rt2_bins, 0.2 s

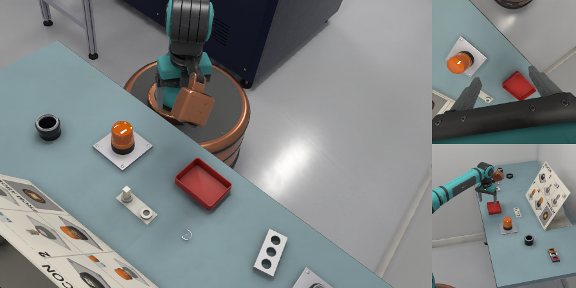R 434 424 175, 0 0 -100, -92 39 0, 90. Camera 876 900 854, -49 -38 -78, -74 65 15

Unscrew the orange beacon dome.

0 148 117 125 128 127 154 58
